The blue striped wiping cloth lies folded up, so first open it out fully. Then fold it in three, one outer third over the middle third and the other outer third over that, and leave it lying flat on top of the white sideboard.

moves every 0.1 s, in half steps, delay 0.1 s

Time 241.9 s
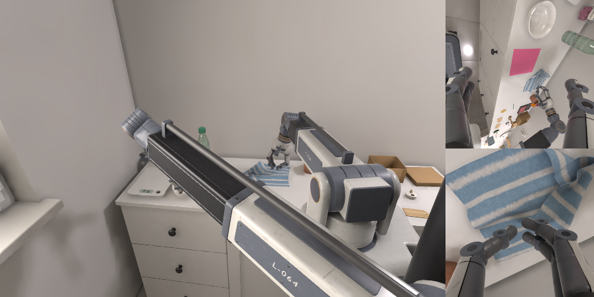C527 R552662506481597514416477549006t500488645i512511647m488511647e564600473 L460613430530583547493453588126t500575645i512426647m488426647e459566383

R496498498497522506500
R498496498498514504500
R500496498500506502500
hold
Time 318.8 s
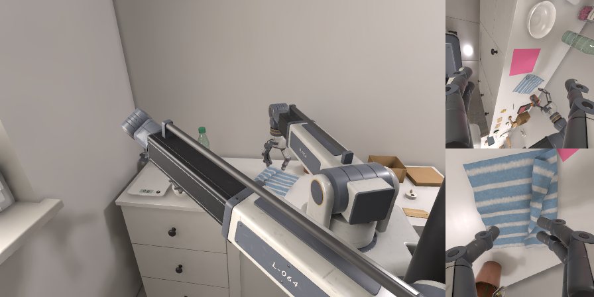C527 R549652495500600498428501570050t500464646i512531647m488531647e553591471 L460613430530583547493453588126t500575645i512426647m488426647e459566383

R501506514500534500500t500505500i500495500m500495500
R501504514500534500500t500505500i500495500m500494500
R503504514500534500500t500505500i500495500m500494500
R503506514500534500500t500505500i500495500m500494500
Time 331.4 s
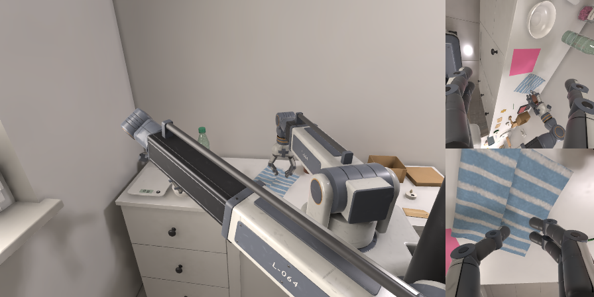C527 R555659486500600500597500476026t500478645i512521646m488521646e559596461 L460613430530583547493453588126t500575645i512426647m488426647e459566383

R511504493502524500500
R511506493502526500500
R513506493500526500500
R513506493500526500500
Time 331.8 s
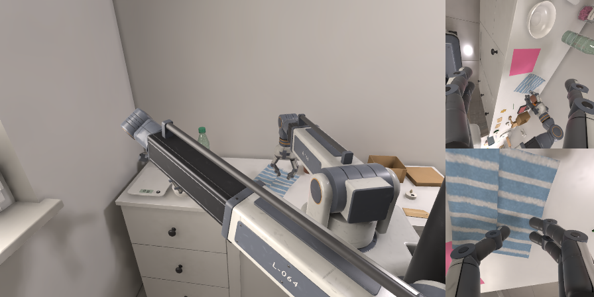C527 R557660486500600501592500461026t500478645i512521646m488521646e560597460 L460613430530583547493453588126t500575645i512426647m488426647e459566383

R512504495500526500500
R510504495500524500500
R508502495500516500500
hold
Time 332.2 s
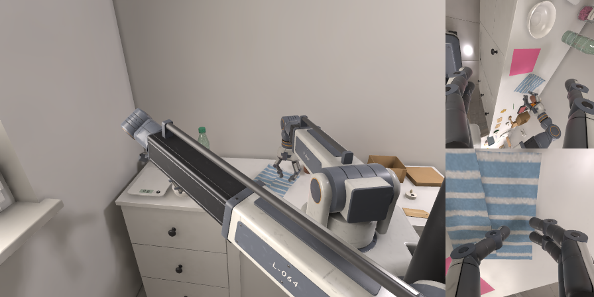C527 R560662485500600500583500444026t500478645i512521646m488521646e562598459 L460613430530583547493453588126t500575645i512426647m488426647e459566383

R500496498
hold
hold
hold
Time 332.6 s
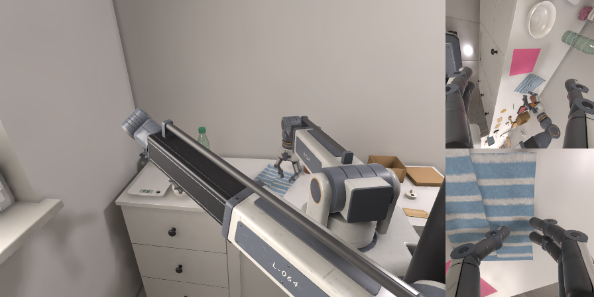C527 R560662484500600500581500442026t500478645i512521646m488521646e562598459 L460613430530583547493453588126t500575645i512426647m488426647e459566383

R502512498
R502528498
R502534498
R502530498
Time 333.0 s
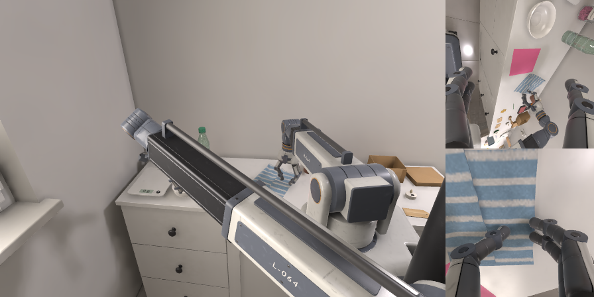C527 R560666484500600500581500442026t500478645i512521646m488521646e562601459 L460613430530583547493453588126t500575645i512426647m488426647e459566383

R502516498
R500506498
hold
Rm500502501
Rt500503501i500498501m500498501
Rt500504501i500497501m500497501
hold
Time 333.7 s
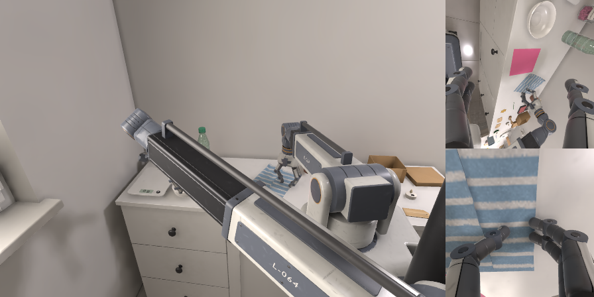C527 R560668484500600500581500442024t500478645i512520646m488520646e562603459 L460613430530583547493453588126t500575645i512426647m488426647e459566383

Rt500505500i500496500m500496500
Rt500505500i500496500m500496500
Rt500505500i500496500m500496500
Rt500505500i500496500m500496500
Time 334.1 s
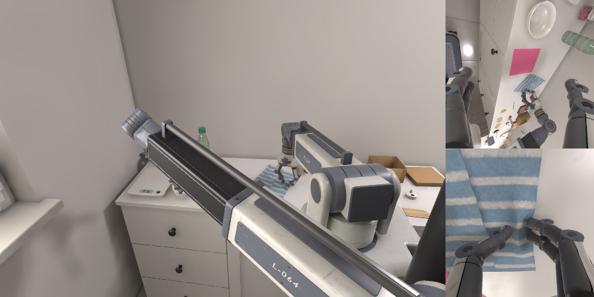C527 R560668484500600501581500442016t500483645i512516646m488516646e562603459 L460613430530583547493453588126t500575645i512426647m488426647e459566383

Rt500504501i500496501m500497501
Rt500504501m500497501
Rt500504501i500496501m500497501
Rt500505500i500496500m500496500
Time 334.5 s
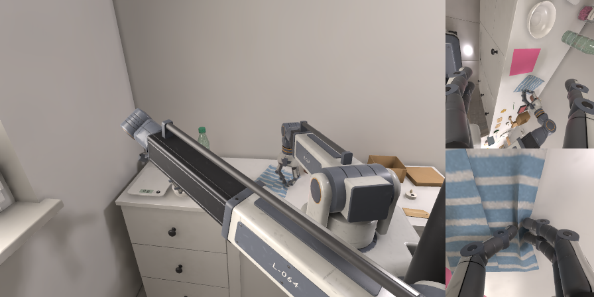C527 R560668484500600501581501442006t500489645i512511646m488512646e562603459 L460613430530583547493453588126t500575645i512426647m488426647e459566383

Rt500505500i500495500m500496500
Rt500505500i500496500m500496500
Rt500499500i500496500m500496500
Ri500495500m500495500
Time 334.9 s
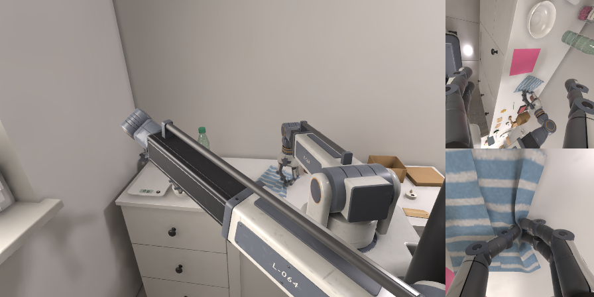C527 R560668484500600501581501442000t500493646i512507647m488508647e562603459 L460613430530583547493453588126t500575645i512426647m488426647e459566383

Ri500495500m500499500
Ri500495500
Rt500502499i500499499m500499499
Rt500505498i500497498m500496499
Rt500509497i500495498m500494498
Rt500509496i500494497m500493497
hold
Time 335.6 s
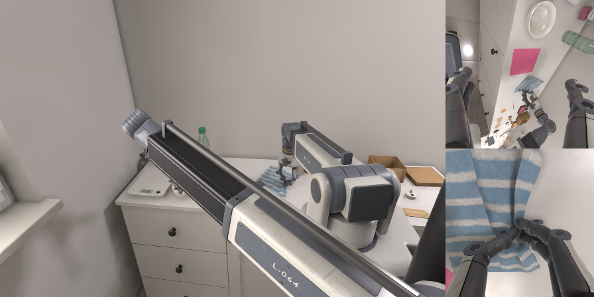C527 R560668484500600501581500442000t500492645i512504646m488506646e562603459 L460613430530583547493453588126t500575645i512426647m488426647e459566383

hold
R496484502493500491500m500494498
R488464505486500479500t500508497i500494498
R481450512481500474500
R477448514479500472500
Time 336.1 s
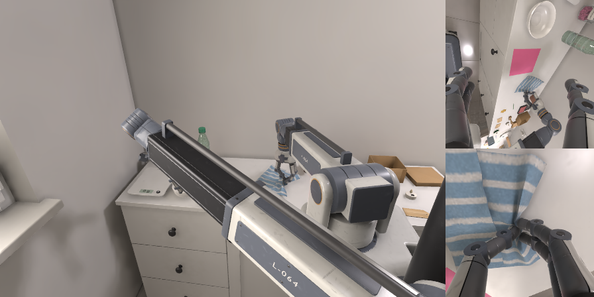C527 R559664485509599494581489442000t500492645i512504646m488506646e558601463 L460613430530583547493453588126t500575645i512426647m488426647e459566383

R470456519479500470500
R464466524479500470500
R460480526479500470500
R458494526479500470500
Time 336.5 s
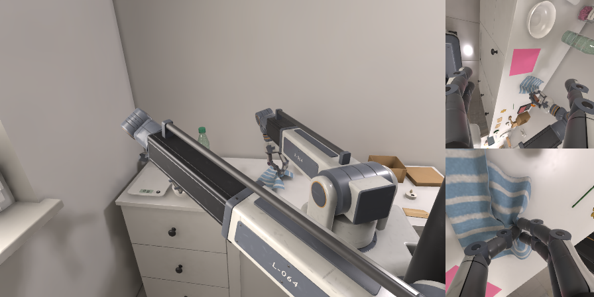C527 R553656490530593479576463446000t500492645i512504646m488506646e543597476 L460613430530583547493453588126t500575645i512426647m488426647e459566383

R458512524485500469500
R462524524491498469500
R470536519497496470500
R479540512501496474500
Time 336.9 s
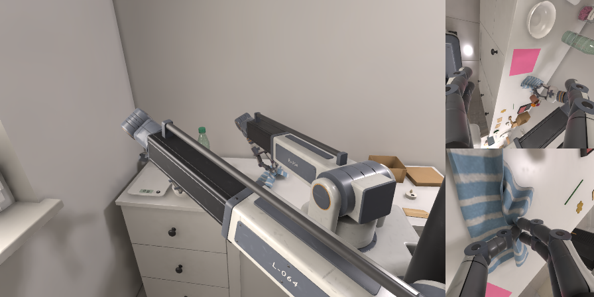C527 R545659495551581470565441452000t500492645i512504646m488506646e525604489 L460613430530583547493453588126t500575645i512426647m488426647e459566383

R490526503502496484500
R498508498
R502498498500500500500
hold
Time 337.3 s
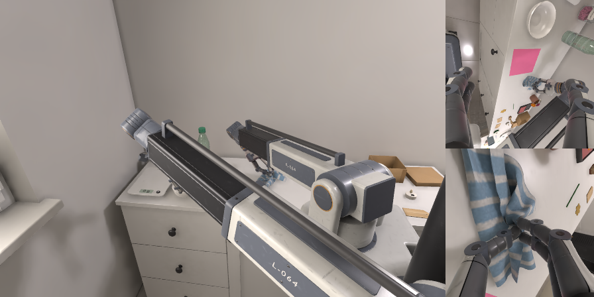C527 R543664496559576472560435453000t500492645i512504646m488506646e517613491 L460613430530583547493453588126t500575645i512426647m488426647e459566383

hold
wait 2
R509492491
R520486484
R526488481
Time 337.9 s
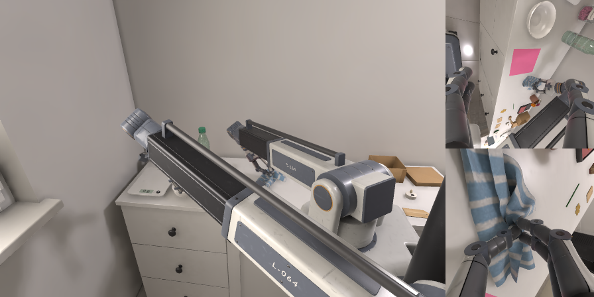C527 R543664496559576472560435453000t500492645i512504646m488506646e517612490 L460613430530583547493453588126t500575645i512426647m488426647e459566383

R526494481
R517498486
hold
R500496498
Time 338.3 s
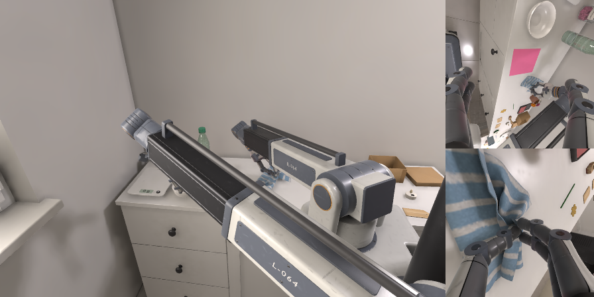C527 R548662493559576472560436452000t500492645i512504646m488506646e522611487 L460613430530583547493453588126t500575645i512426647m488426647e459566383

hold
hold
hold
hold
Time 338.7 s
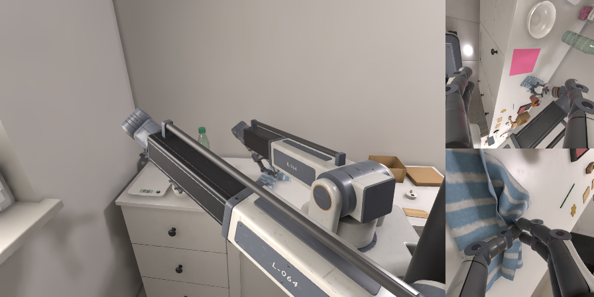C527 R548662493559576472560435453000t500492645i512504646m488506646e522611487 L460613430530583547493453588126t500575645i512426647m488426647e459566383

hold
hold
R515498492501502512500
R529500489502504524500
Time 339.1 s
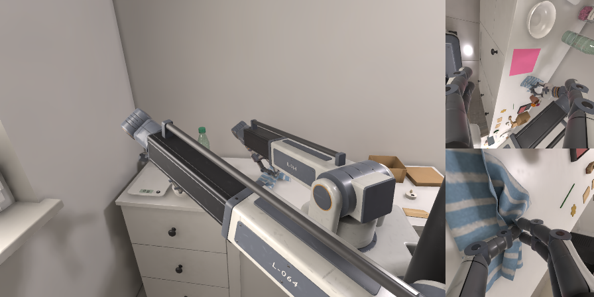C527 R548662492558576472560436452000t500492645i512504646m488506646e522611487 L460613430530583547493453588126t500575645i512426647m488426647e459566383

R537502486503504528500
R533502487501502528500
R521500490502502518500
hold
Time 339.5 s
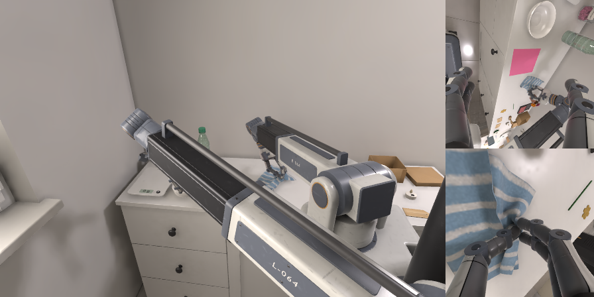C527 R555664490542586471570449450000t500492645i512504646m488506646e535607484 L460613430530583547493453588126t500575645i512426647m488426647e459566383

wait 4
R502496498
hold
hold
hold
R500498500498510500500
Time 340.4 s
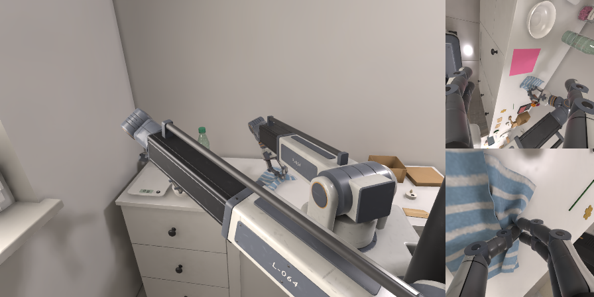C527 R555664490541587472570450449000t500492645i512504646m488506646e537607483 L460613430530583547493453588126t500575645i512426647m488426647e459566383

R500500502496522498500
R500500502496526496500
R498500502496526496500
R498500502498526496500
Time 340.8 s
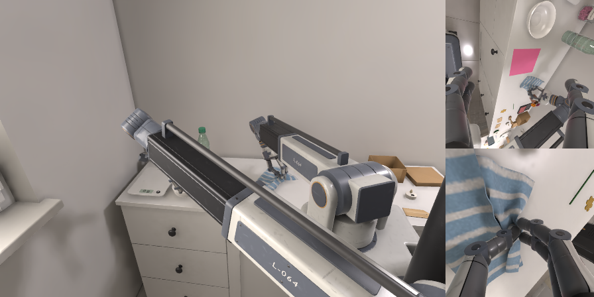C527 R555664490538586465563448442000t500492645i512504646m488506646e538608488 L460613430530583547493453588126t500575645i512426647m488426647e459566383

R498500502500526498500
R498500500504528498500
R498498500506526497500
R498498498504516498500
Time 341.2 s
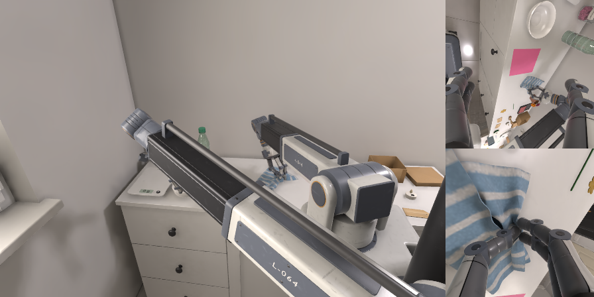C527 R554665491531585457547447430000t500492645i512504646m488506646e541608493 L460613430530583547493453588126t500575645i512426647m488426647e459566383

R500498498
hold
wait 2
R500492500502500500500
R498490502t500506497i500496498m500496498
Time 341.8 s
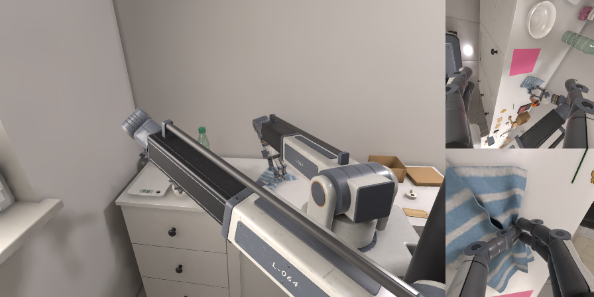C527 R554665491530585457544447427000t500492645i512504646m488506646e541608493 L460613430530583547493453588126t500575645i512426647m488426647e459566383

R498488502t500499499i500503499m500502499
R498488502502500502500t500497500i500505500m500504500
R498488500t500489500i500513500m500511500
R498490500502498500500t500494501i500507501m500507501
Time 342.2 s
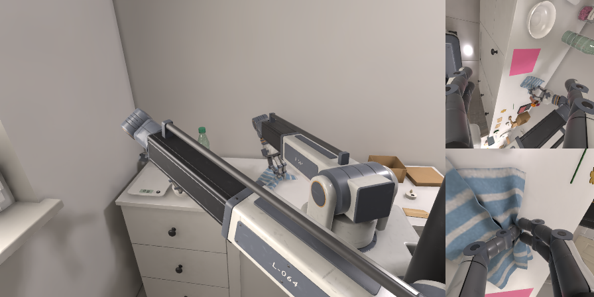C527 R553663492530586458544449426000t500491645i512507646m488508646e541606493 L460613430530583547493453588126t500575645i512426647m488426647e459566383

R498490502502498500500t500492501i500509501m500508501
R498486502502498502500
R498472502503492512500t500497500
R496458502504482520500i500501500
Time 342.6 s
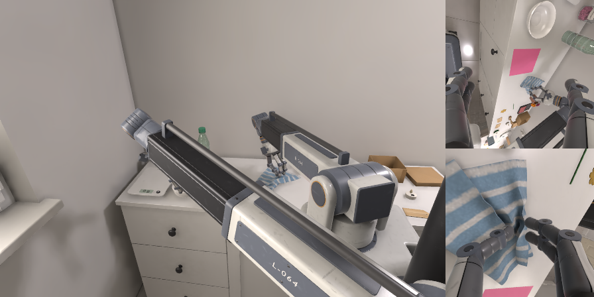C527 R553661493530586459545450426016t500483646i512516647m488516647e540605493 L460613430530583547493453588126t500575645i512426647m488426647e459566383

R496454498506476523500
R497460492509474525500
R499466488510472523500
R497472486510470521500
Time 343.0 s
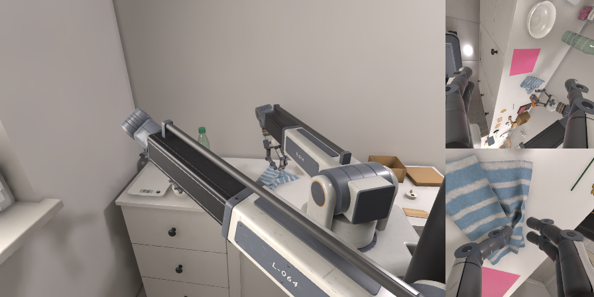C527 R552653493521592467563462433019t500481645i512517647m488517647e544595488 L460613430530583547493453588126t500575645i512426647m488426647e459566383

R496476482512470519500
R496476482514470519500
R496478480514468519500
R496478482514468517500
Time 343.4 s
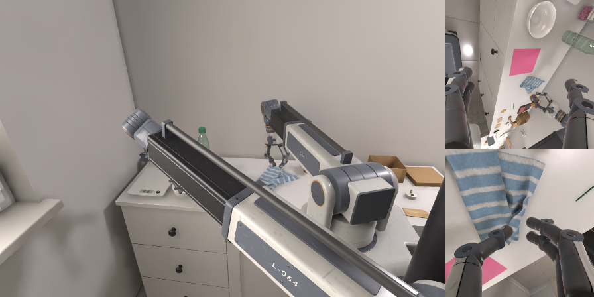C527 R550648490512597481583480449019t500481645i512517647m488517647e549588475 L460613430530583547493453588126t500575645i512426647m488426647e459566383

R496478482516470514500
R496478482516470514500
R496478480515468513500
R498480482515470511500
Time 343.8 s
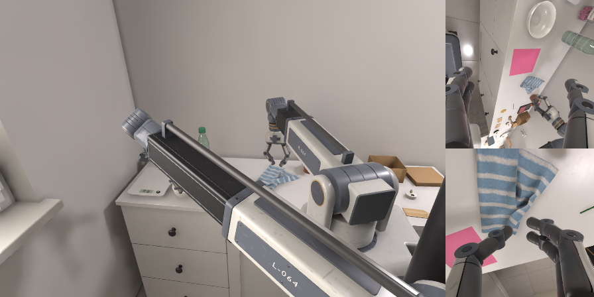C527 R549644487505600492594493465019t500481645i512517647m488517647e551585467 L460613430530583547493453588126t500575645i512426647m488426647e459566383

R499488488511482507500
hold
hold
hold
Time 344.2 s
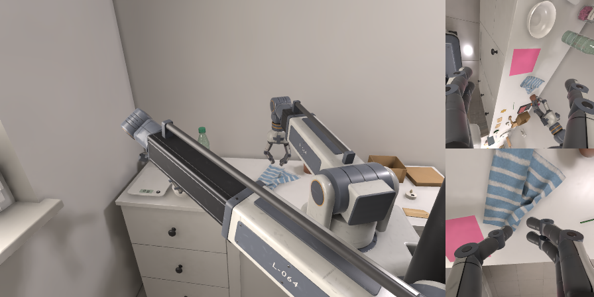C527 R549642485500600500598500479019t500481645i512517647m488517647e553583460 L460613430530583547493453588126t500575645i512426647m488426647e459566383

R506500501500466500500
R513502505500434500500
R515504507500422500500
R515504507500422500500
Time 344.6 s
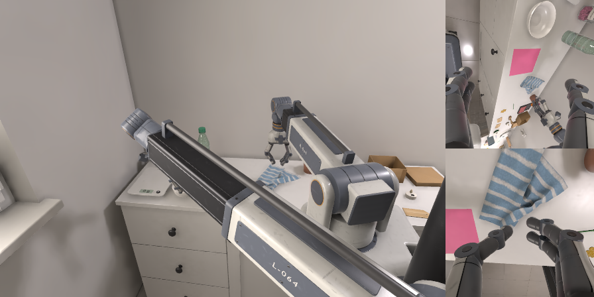C527 R550643486500600500600500509019t500481645i512517647m488517647e555584462 L460613430530583547493453588126t500575645i512426647m488426647e459566383

R517504506500422500500
R517504506502422500500
R515504507502420500500
R515504505500420498500
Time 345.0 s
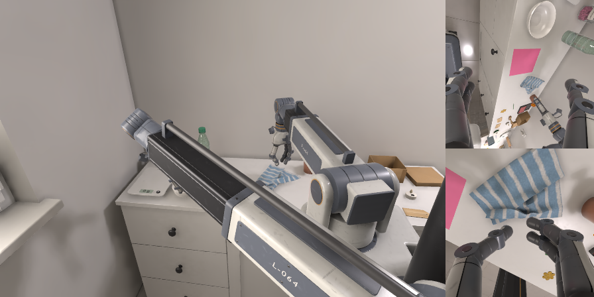C527 R553644488499600500583500556019t500481645i512517647m488517647e557585463 L460613430530583547493453588126t500575645i512426647m488426647e459566383

R515504505500422498500
R515504507500422500500
R515504507500420500500
R515504507502420500500
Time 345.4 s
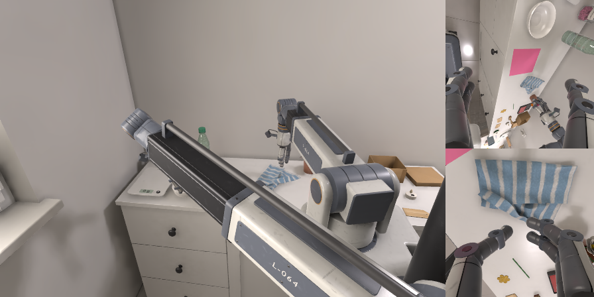C527 R556646490500600500531500595019t500481645i512517647m488517647e560586465 L460613430530583547493453588126t500575645i512426647m488426647e459566383

R515504507502422500500
R517502506500422498500
R517502506500420498500
R515504507500420500500
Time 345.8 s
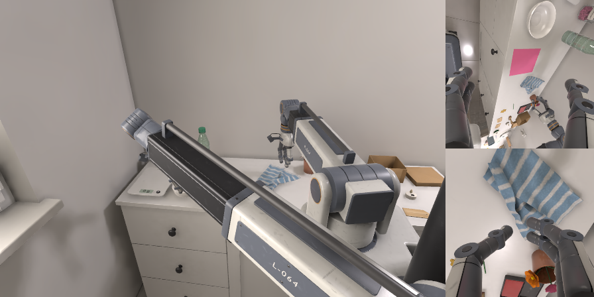C527 R559647491500600500481500598019t500481645i512517647m488517647e561587466 L460613430530583547493453588126t500575645i512426647m488426647e459566383

R515504505500422500500
R515504505502422500500
R515504507502422500500
R515504507500426498500
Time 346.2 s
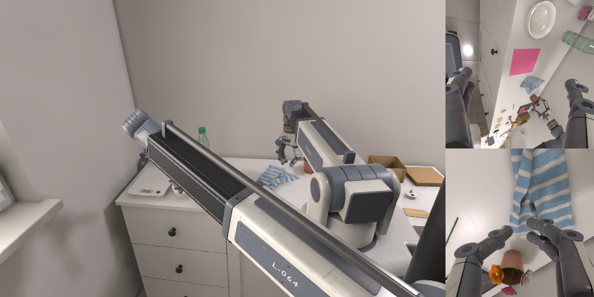C527 R563649493499600500425499566019t500481645i512517647m488517647e565588468 L460613430530583547493453588126t500575645i512426647m488426647e459566383

R508502503500452498500
hold
hold
hold
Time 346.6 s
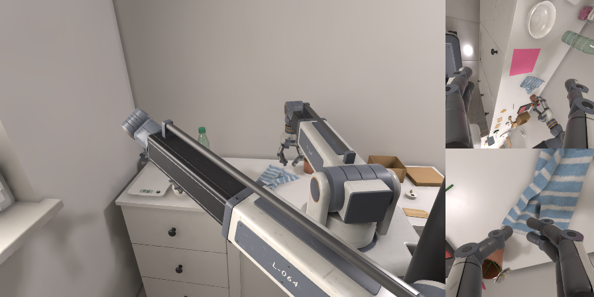C527 R564650494500600500409500542019t500481645i512517647m488517647e565589469 L460613430530583547493453588126t500575645i512426647m488426647e459566383

hold
hold
R500496498
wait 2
R510514503500494500500
R521534508500488500500
R529548513500484500500
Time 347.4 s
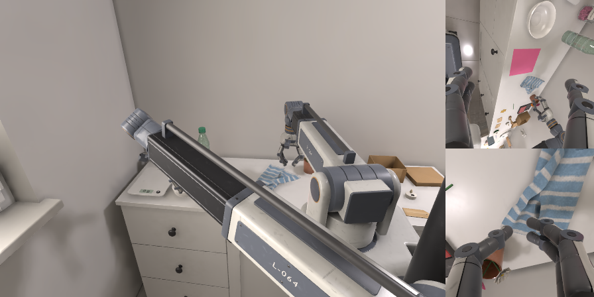C527 R565651494500600500409500541019t500481645i512517647m488517647e566590469 L460613430530583547493453588126t500575645i512426647m488426647e459566383

R531552513500484500500
R523548510500488500500
R515542505502492500500
R506538499
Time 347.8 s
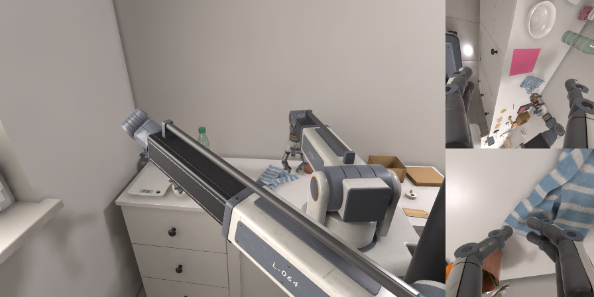C527 R571663497500600500405500531019t500481645i512517647m488517647e571600472 L460613430530583547493453588126t500575645i512426647m488426647e459566383

R502534498
R500518500500500500500
hold
Ri500501500
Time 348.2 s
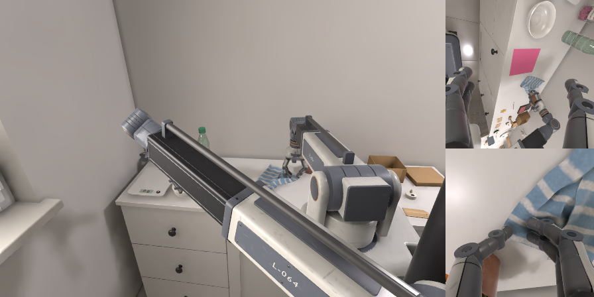C527 R571668498500600500404500529018t500482645i512517646m488517647e571604473 L460613430530583547493453588126t500575645i512426647m488426647e459566383

Rm500501500
Rt500503500i500496500m500496500
Rt500504500m500495500
R500504498
Rt500504500i500496500m500496500
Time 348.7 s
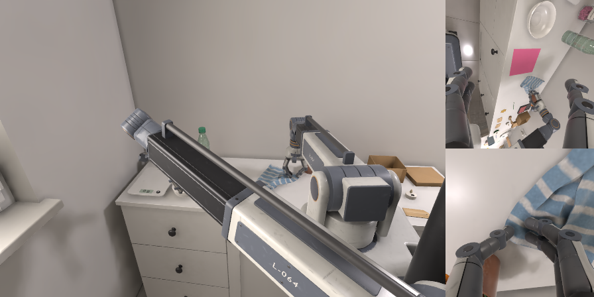C527 R571668498500600500404500529012t500485645i512514646m488514646e571604473 L460613430530583547493453588126t500575645i512426647m488426647e459566383

Rt500503501i500496501m500496501
Rt500503501m500496501
Rt500503501i500496501m500496501
Rt500504500i500495500m500495500
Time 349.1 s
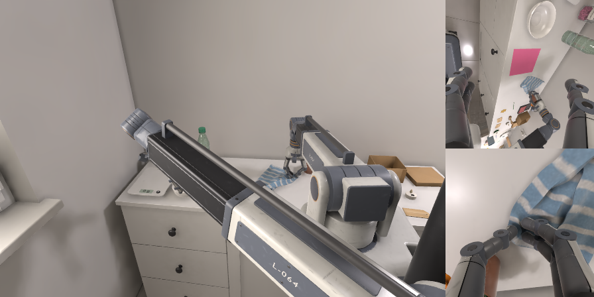C527 R571668498500600500404500529004t500489645i512510647m488509647e571604473 L460613430530583547493453588126t500575645i512426647m488426647e459566383

Rt500504500i500495500m500494500
Rt500504500i500495500m500495500
Rt500499500i500495500m500494500
Ri500495500m500499500
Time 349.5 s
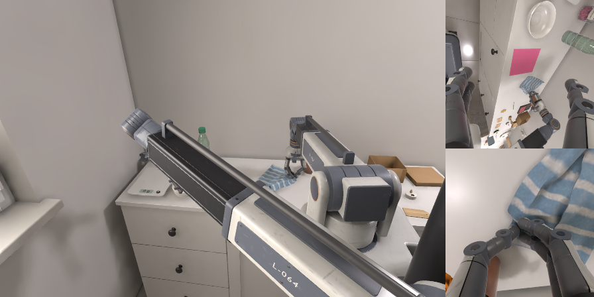C527 R571668498500600500404500529000t500491646i512505647m488505647e571604473 L460613430530583547493453588126t500575645i512426647m488426647e459566383

Rt500504498i500497498m500496498
Rt500509497i500496497m500494497
Rt500511496i500495497m500492497
Rm500492497
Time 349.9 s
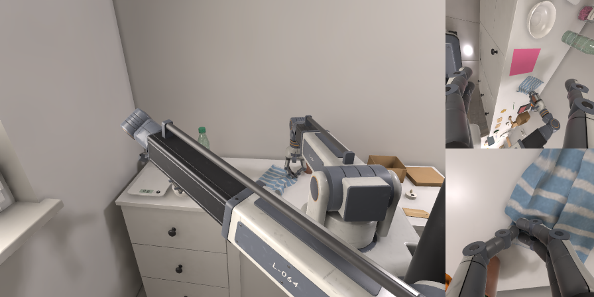C527 R571668498500600500404500529000t500491645i512503646m488504647e571604473 L460613430530583547493453588126t500575645i512426647m488426647e459566383

hold
hold
R498492502500508500500
R497480508500516500500
R497470510500518500500
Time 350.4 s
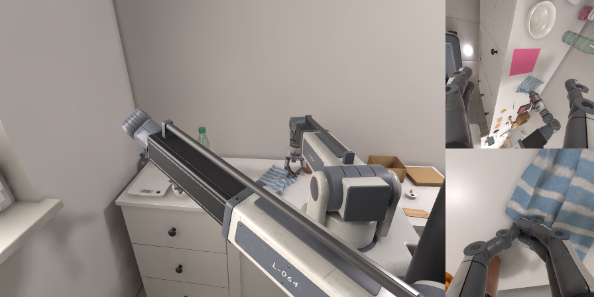C527 R571667499500600500406500535000t500492645i512501645m488504647e570602473 L460613430530583547493453588126t500575645i512426647m488426647e459566383

R497468510500518502500
R499478506500512502500
R500490500
hold
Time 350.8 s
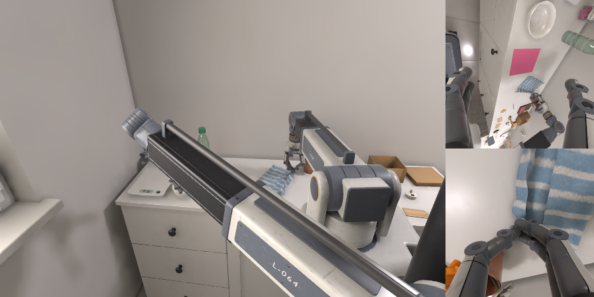C527 R571663500500600500410500543000t500493645i512501645m488504647e570599475 L460613430530583547493453588126t500575645i512426647m488426647e459566383

hold
R493490507495502488500
R485482514492504477500
R482480518491504471500
R482482516491504471500
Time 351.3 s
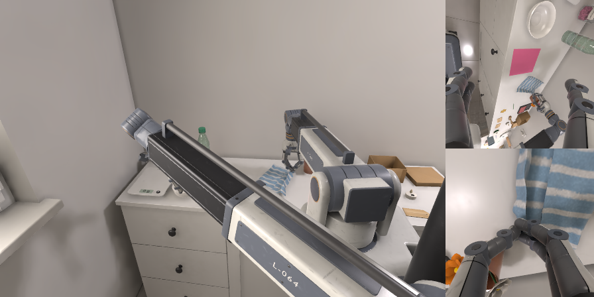C527 R569661502508600497410508544000t500493645i512501645m488504647e565598478 L460613430530583547493453588126t500575645i512426647m488426647e459566383

R480486516491504471500
R480488516491504471500
R479490514491502471500
R481492514491502473500
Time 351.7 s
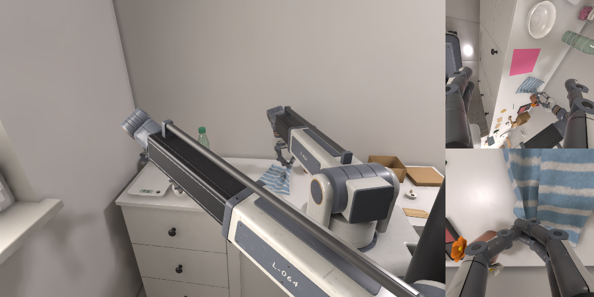C527 R566658506529595490416530545000t500493645i512500645m488504647e552598487 L460613430530583547493453588126t500575645i512426647m488426647e459566383

R489494509494502482500
R496496502
hold
hold
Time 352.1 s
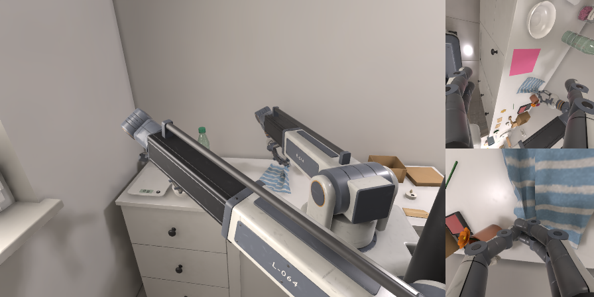C527 R563658508541590485421543544000t500493645i512500645m488504647e543600492 L460613430530583547493453588126t500575645i512426647m488426647e459566383

hold
R489504509495500486500
R476510519489500471500
R466516526488500465500
